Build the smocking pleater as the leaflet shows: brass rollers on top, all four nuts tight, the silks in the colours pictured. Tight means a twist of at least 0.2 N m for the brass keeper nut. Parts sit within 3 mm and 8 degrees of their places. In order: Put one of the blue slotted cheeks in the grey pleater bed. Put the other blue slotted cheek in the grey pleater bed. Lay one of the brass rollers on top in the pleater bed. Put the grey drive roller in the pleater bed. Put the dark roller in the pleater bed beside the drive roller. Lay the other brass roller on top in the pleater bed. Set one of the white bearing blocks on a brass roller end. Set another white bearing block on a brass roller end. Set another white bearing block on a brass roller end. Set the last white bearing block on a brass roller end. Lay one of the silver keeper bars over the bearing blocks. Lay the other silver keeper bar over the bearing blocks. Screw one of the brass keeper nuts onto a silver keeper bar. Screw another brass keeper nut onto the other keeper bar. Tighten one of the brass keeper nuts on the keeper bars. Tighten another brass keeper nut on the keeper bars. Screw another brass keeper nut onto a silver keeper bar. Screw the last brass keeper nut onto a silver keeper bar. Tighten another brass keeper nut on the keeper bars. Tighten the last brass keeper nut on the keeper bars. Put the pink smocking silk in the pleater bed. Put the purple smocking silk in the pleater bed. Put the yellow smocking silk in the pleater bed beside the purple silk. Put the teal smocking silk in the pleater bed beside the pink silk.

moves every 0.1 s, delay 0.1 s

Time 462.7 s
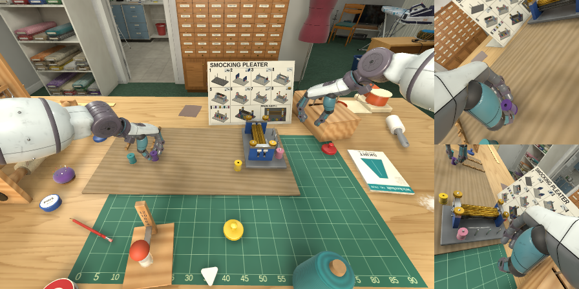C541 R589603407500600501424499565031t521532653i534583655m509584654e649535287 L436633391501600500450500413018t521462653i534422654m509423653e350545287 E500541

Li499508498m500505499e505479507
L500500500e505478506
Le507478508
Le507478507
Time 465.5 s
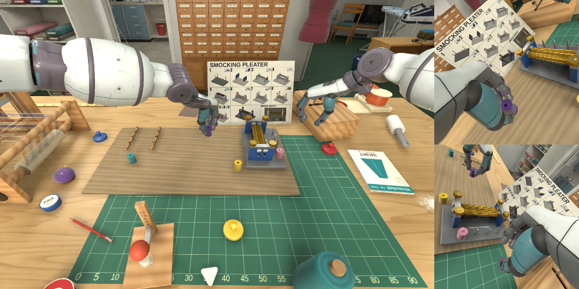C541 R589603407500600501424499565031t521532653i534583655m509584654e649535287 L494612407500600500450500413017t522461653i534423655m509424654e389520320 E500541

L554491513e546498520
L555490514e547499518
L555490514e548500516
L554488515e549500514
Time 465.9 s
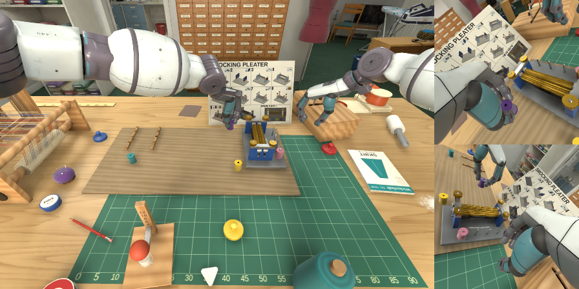C541 R589603407500600501424499565031t521532653i534583655m509584654e649535287 L516608412500600499450499413017t522461653i534423655m509424654e408519328 E500541

L554489514e550500512
L554490514e551502510
L555490514e553506509
L556489515e554507506
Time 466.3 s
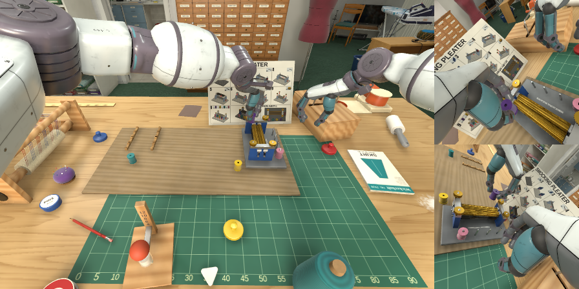C541 R589603407500600501424499565031t521532653i534583655m509584654e649535287 L538604418500600499450499413017t522461653i534423655m509424654e429520333 E500541

L554495514t501485496i498510497e555510504
L549504513e552514502
L539516510e543519501
L523529507e529523501
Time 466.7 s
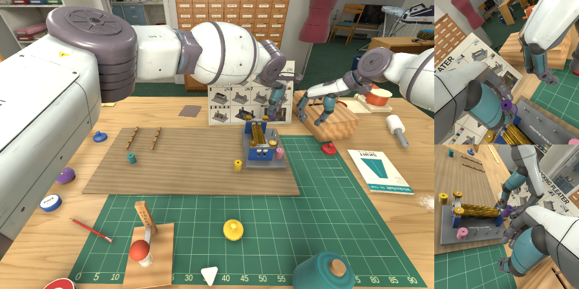C541 R589603407500600501424499565031t521532653i534583655m509584654e649535287 L558603423500600499450499413017t521461653i534423655m509424654e451524335 E500541

L509533504e511528501
L501529502e500527501
L499521500
L499510500
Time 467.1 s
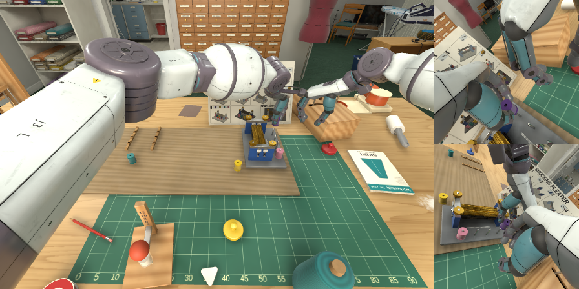C541 R589603407500600501424499565031t521532653i534583655m509584654e649535287 L563615425500600500450500413017t521461653i534423655m509424654e459535336 E500541

hold
hold
hold
hold
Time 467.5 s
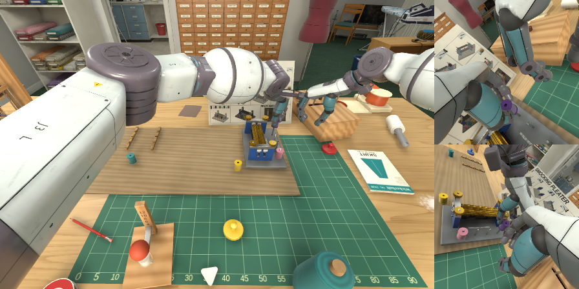C541 R589603407500600501424499565031t521532653i534583655m509584654e649535287 L563616425500600500450500413017t521461653i534423655m509424654e458537336 E500541

hold
hold
L500503501
L499506502
L499508502
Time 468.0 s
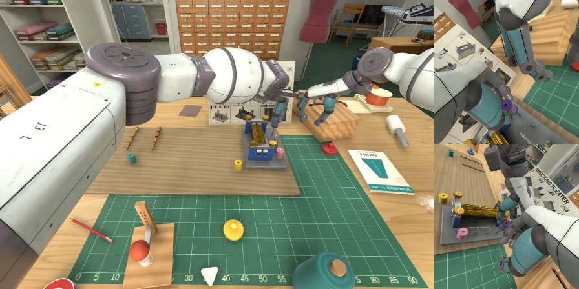C541 R589603407500600501424499565031t521532653i534583655m509584654e649535287 L563617425500600500450500413017t521461653i534423655m509424654e458537336 E500541

L500507501
L500507500
L500506500
L500504500
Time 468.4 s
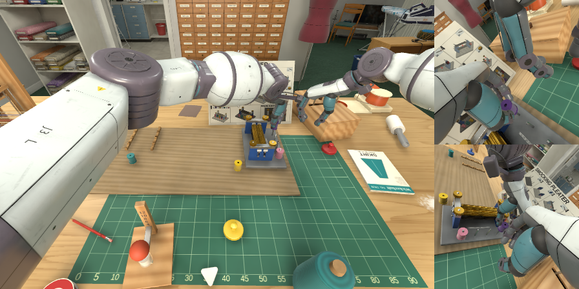C541 R589603407500600501424499565031t521532653i534583655m509584654e649535287 L563619425500600500450500413017t521461653i534423655m509424654e459539336 E500541

hold
hold
L500507500e499509500
L500514500e498519499
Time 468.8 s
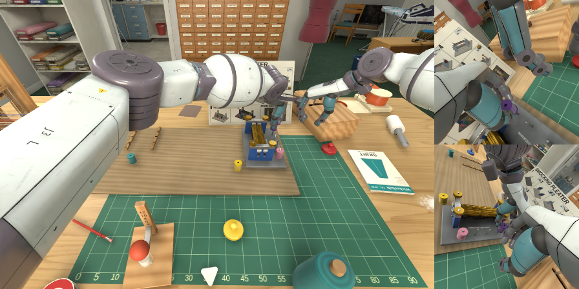C541 R589603407500600501424499565031t521532653i534583655m509584654e649535287 L563621425500600500450500413017t521461653i534423655m509424654e459540336 E500541

L499519500
L500517500
L500514500
L499511500
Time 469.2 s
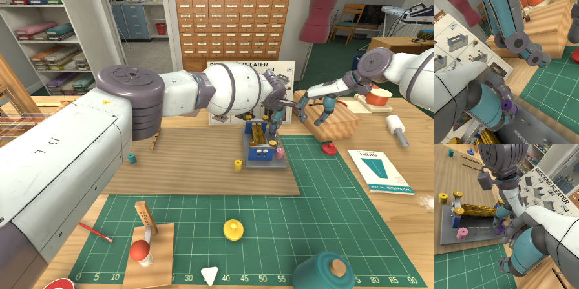C541 R589603407500600501424499565031t521532653i534583655m509584654e649535287 L563627425500600500450500413017t521461653i534423654m509424654e459546336 E500541

L500505500
hold
hold
hold
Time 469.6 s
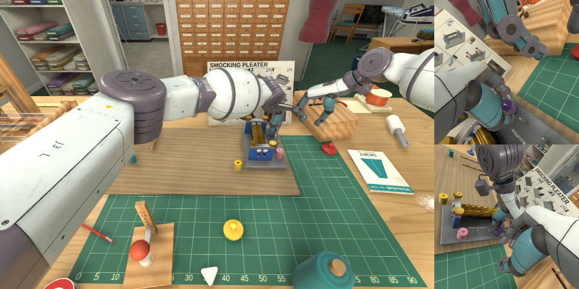C541 R589603407500600501424499565031t521532653i534583655m509584654e649535287 L562629425500600500450500413017t521461653i534423654m509424654e459548336 E500541

Lt500492498i499505499m500503499
Lt500499500i500500501m500501500
Lt500501500i500499500m500499500
hold
Lt500501500i500499499m500499500
L500501500i500499500m500498500
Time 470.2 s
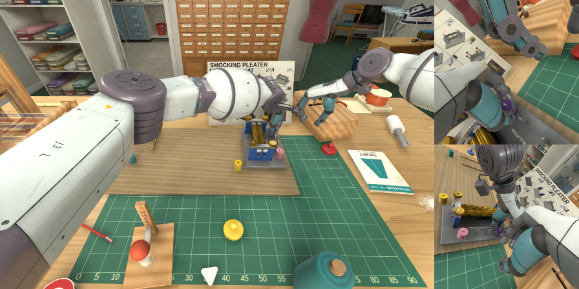C541 R589603407500600501424499565031t521532653i534583655m509584654e649535287 L562629425500600500450500413021t521463653i534421655m509423654e459548336 E500541

Lt500504500i500496500m500495500
Li500495500m500495500
hold
Li500499500m500498500
L500495500
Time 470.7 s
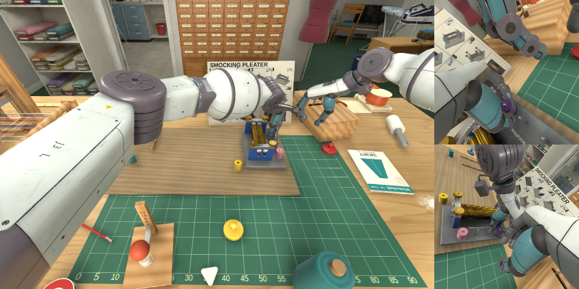C541 R589603407500600501424499565031t521532653i534583655m509584654e649535287 L562630425500600500450500413029t521467653i534417655m509418654e459548336 E500541

L500486500
L500473501
L499461501e495477501
R495500498t500498500i500502500m500502500 L497455499e491472501
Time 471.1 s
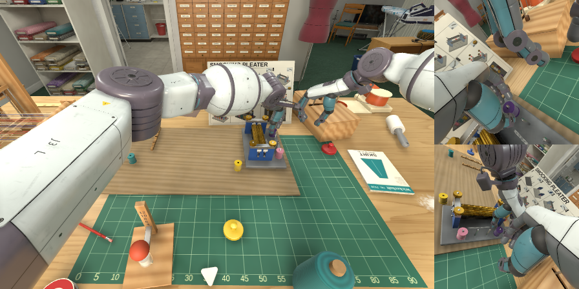C541 R589603407500600501424499565031t521532653i534583655m509584654e649535287 L562624425500600500450500413030t521467653i534417655m509417654e458546336 E500541

R488500495500499500500 L493453497500501500500e486471501
R477502490500498500500 L482461495t501502500i500498500m500498500e475476501
R467501487500497500500 L467469493499502500500e460479500
R458502483500497500500 L452484490499503500500e447487499
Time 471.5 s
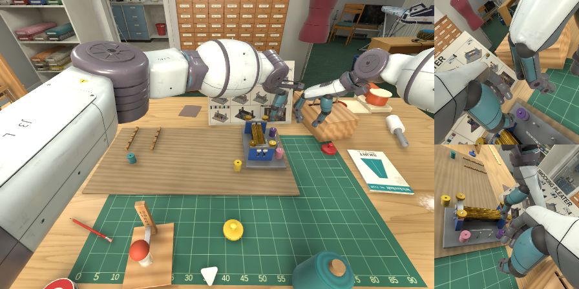C541 R585603405500600501423499564034t521531653i534585655m509585654e649534287 L559607424500600501449501414031t521468653i534417655m509416654e452534336 E500541

R453502481500497500500 L445498488499504500500e440494496
R450501479500496500500 L443506487499504500500e440498493
R450502479499496500500 L443510486499504500500e442501491
R451502479499496500500 L444509486499504500500e443502488
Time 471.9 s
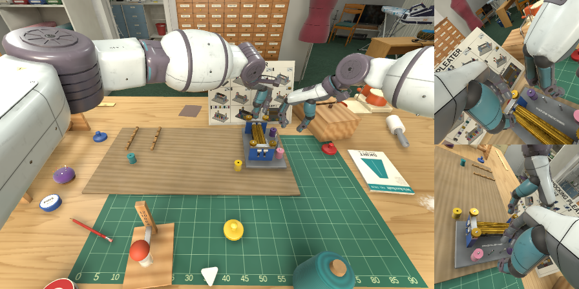C541 R567604398500600501420499560034t521530653i534585655m509586654e648533289 L540603420500600501445501416034t522469653i534415655m509415654e430530335 E500541

R451503479499496500500 L444510486499504500500e445504486
R450502480500496501500 L443510487499504500500e447504484
R450502480500496501500 L443510487499504500500e449504482
R450503479500496500500 L443510487499504500500e451505480
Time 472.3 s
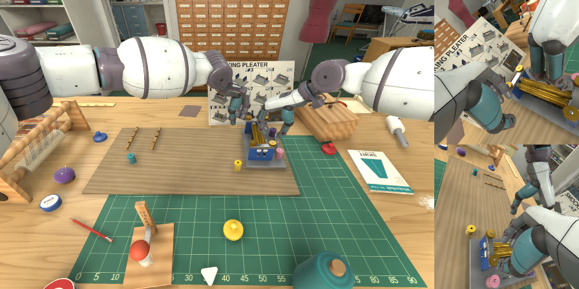C541 R547605389500600500417500556034t521530653i534585655m509586654e644530294 L517607414500600501441501419034t522469653i534415655m509415654e407531330 E500541

R451504479499497500500 L444511486499504500500e452506478
R456511481499497500500 L444510485499504500500e453507476
R464521485500497501500 L444511485499504500500e456506475
R475529490 L444510486499503500500e458504473
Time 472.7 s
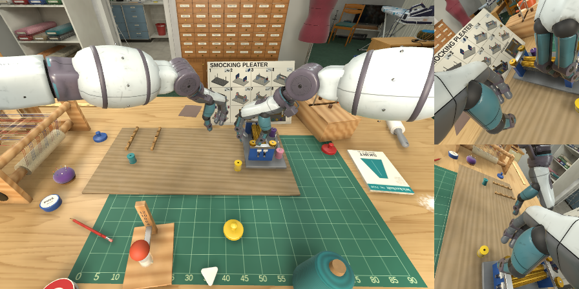C541 R529606382500600500415500552034t521530653i534585655m509586654e637529301 L497610409500600501437501422034t522469653i534415655m509415654e388533321 E500541

R486534494500499501500 L444510487499503500500
R495533497 L445509486499504500500
R499526499 L444508487499504501500
R500516501 L444508487499504501500e466505470
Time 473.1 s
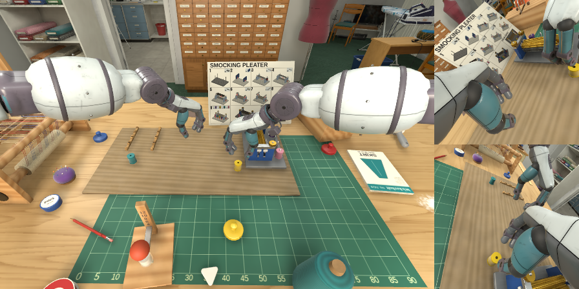C541 R520620378500600500413500550034t521530653i534585655m509586654e633534305 L472615403500600501433501426034t522469653i534415655m509415654e371536309 E500541

R500507500 L444508487499504500500e469504470
L445509486499504500500e470506468
L445508487499503500500e472508468
L444510487499503500500e474508468
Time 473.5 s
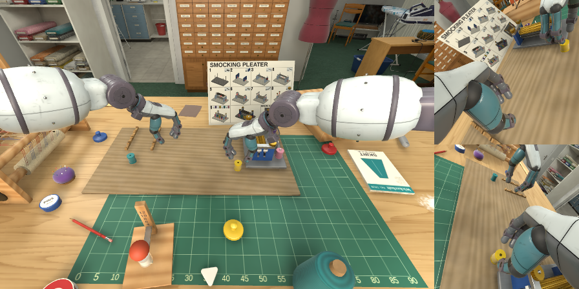C541 R520624378499600500413500550034t521530653i534585655m509586654e633536305 L449618398500600501428500430034t522469653i534415655m509415654e357539296 E500541

L444511487499504500500e476509469
L447507488500504500500e479506470
L451509487499503500500e482507473
L459507490500502500500e486505478
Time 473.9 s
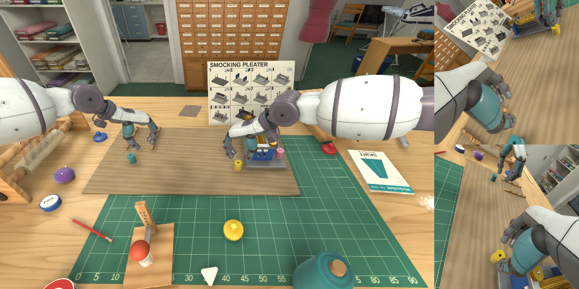C541 R520624378500600500413500550034t521530653i534585655m509586654e633536305 L427621392500600500425500434034t522469653i534415655m509415654e347542283 E500541

L470505493500502501500
L483502496
hold
L499501500499500500500
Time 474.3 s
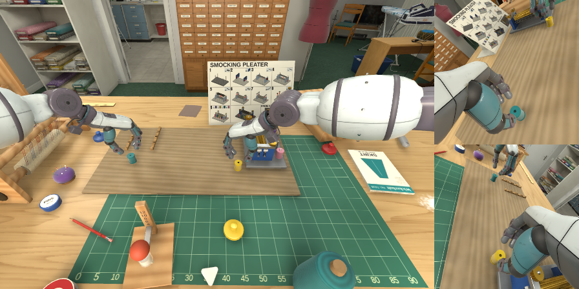C541 R520623378500600500413500550034t521530653i534585655m509586654e633535305 L414623389500600501423500436034t522469653i534415655m509415654e343543276 E500541

hold
hold
R500506501500500499500
R500513501e495501504
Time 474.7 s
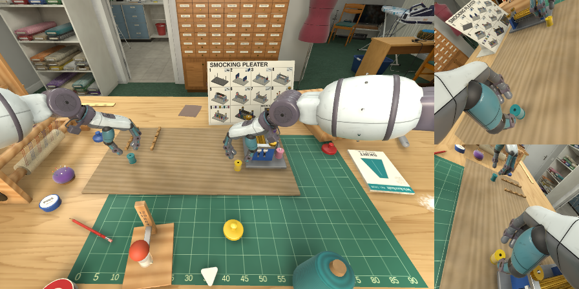C541 R520624378500600500413500550034t521530653i534585655m509586654e633536305 L414623389500600500423500436034t522469653i534415655m509415654e343543276 E500541

R499517500
R499516500
R500516500
R500514500
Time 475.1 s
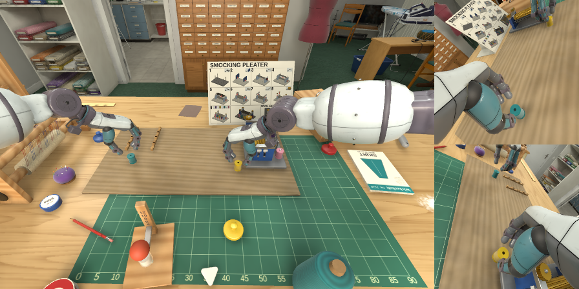C541 R520629378500600500413501550034t521530653i534585655m509586654e632537307 L414624389500600500423500436034t522469653i534415655m509415654e343543277 E500541

R500507500
R500503500
R500500500
Rt500503500i500498500m500499500
Rt500507500i500494500m500495500
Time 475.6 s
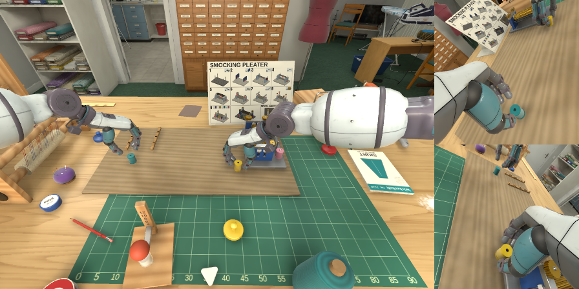C541 R520633379500600500413500550034t521530653i534585655m509586654e631539307 L414624389500600500423500436034t522469653i534415655m509415654e343543277 E500541

Rt500510500i500491500m500492500
Rt500505500i500494500m500490500
Rm500495500
Rt500502499m500501500
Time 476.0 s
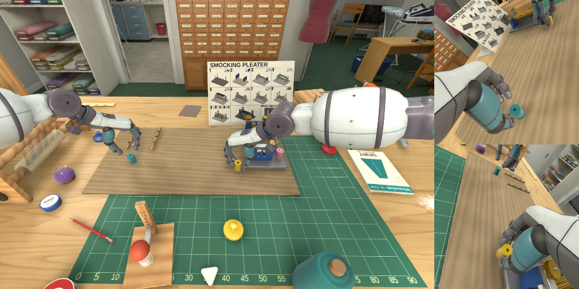C541 R520633378500600500413500550021t521537654i534579655m509578655e631539307 L414624389500600500423500436034t522469653i534415655m509415654e343543277 E500541

Rt501510498i499495499m500499499
Rt501516496i498493498m500496498
Rt502517495i498491497m500493497
Ri498490497m499492497
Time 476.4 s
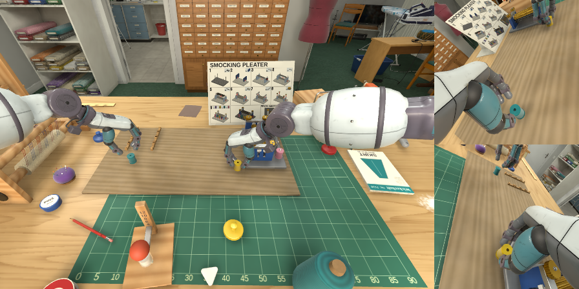C541 R520633378500600500413500550019t521539653i534578655m509578655e631539307 L414624389500600500423500436034t522469653i534415655m509415654e343543277 E500541

hold
hold
R500491500t501516495i499490497
R500480500
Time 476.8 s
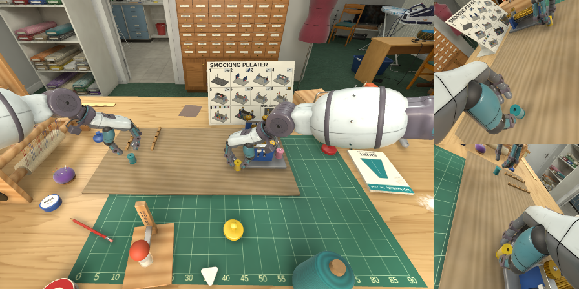C541 R520633378500600500413500550018t521540653i534578655m508577654e631539307 L414624389500600500423500436034t522469653i534415655m509415654e343543277 E500541

R499467500e503483497
R499461500t501517495i498490497m500492497e502480497
R500456500e504479495
R502454501e506481493
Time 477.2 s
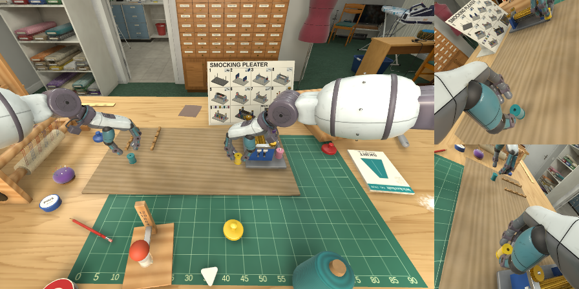C541 R520622378500600500413500550017t521540653i535577655m508578654e632534306 L414623389500600500423500436034t522469653i534415655m509415654e343543276 E500541

R507457506499499500500e506484493
R514461512500498500500e504487494
R525475522500497500500
R535490529499496500500
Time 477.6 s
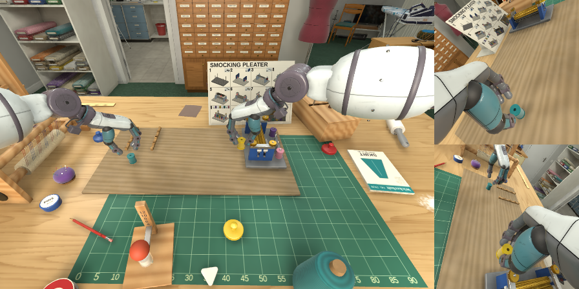C541 R522605381500600500413500549017t521540653i534577655m508578654e635527303 L414623389500600500423500436034t522469653i534415655m509415654e343543277 E500541

R541504534499495500500
R541509535500495500500
R541513535500495500500e498515504
R541513534500496499500
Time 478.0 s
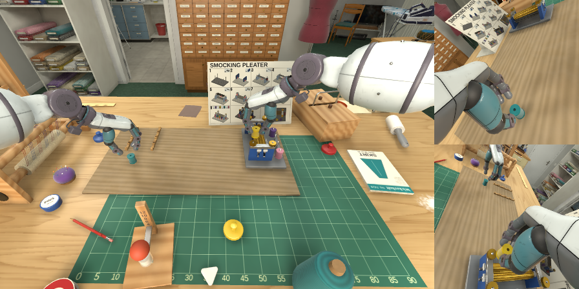C541 R537604393500600500410500543017t521540653i534577655m508578654e637533302 L414624389500600500423500436034t522469653i534415655m509415654e343543277 E500541

R541513534500496499500
R540512533501496499500
R537516530500496500500e490514509 L500500500
R530517525500496500500
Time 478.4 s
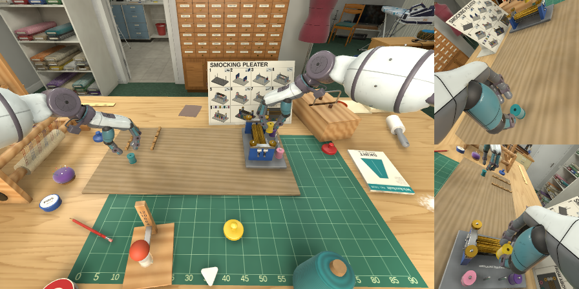C541 R554608406500600500407500537017t521540653i534577655m508578654e635539304 L414623389500600500423500436034t522469653i534415655m509415654e343543276 E500541

R518516516
R508517507
R502510501
R500504500
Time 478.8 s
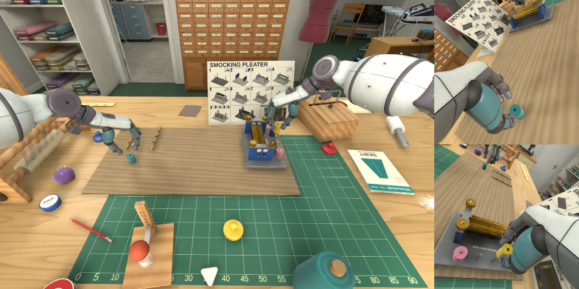C541 R563615414500600499406500534017t521540653i534577655m508578654e631544307 L414624389500600500423500436034t522469653i534415655m509415654e343543276 E500541

hold
hold
hold
hold
hold
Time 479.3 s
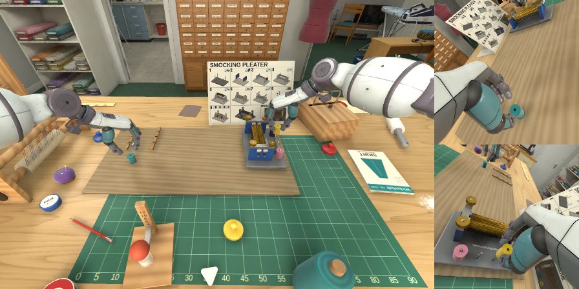C541 R563616414500600500406500534017t521540653i534577655m508578654e631544307 L414623389500600500423500436034t522469653i534415655m509415654e343543276 E500541

R500503499
R501506499
R501508499
R500506500
R500506500
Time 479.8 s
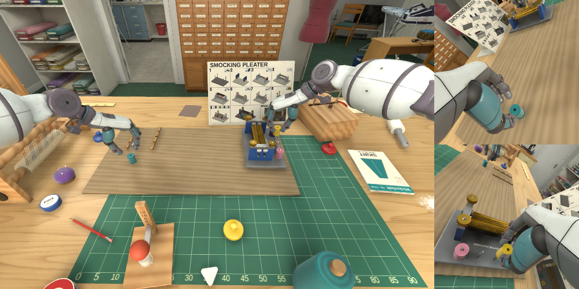C541 R563618413500600500406500534017t521540653i534577655m508578654e631545307 L414623389500600500423500436034t522469653i534415655m509415654e343543277 E500541

R500505500
R500504500
hold
hold
